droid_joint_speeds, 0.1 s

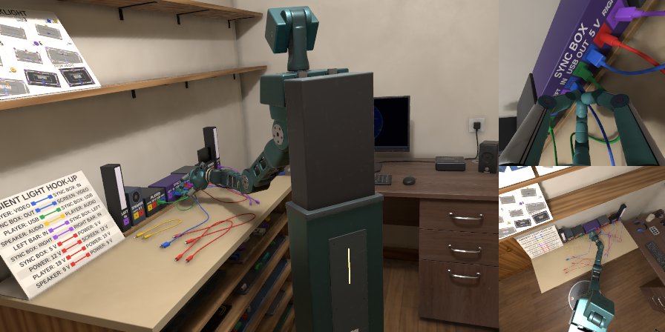R joints -4 47 40 101 -42 78, 773 198 880, 59 57 -57, -38 -42 -82, 1, tips 0 -10 153, 7 4 147, -7 4 147. Torso joints 575. Base. Camera -994 587 1426, 90 -37 -25, -40 -91 -9

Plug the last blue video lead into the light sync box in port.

[-0.03, 0.12, -0.23, 0.13, 0.00, -0.17, 1.00, 0.000, -0.014, -0.009, 0.000, 0.000, 0.000, 0.000, 0.000, 0.000, 0.000, 0.000, 0.000, 0.00]
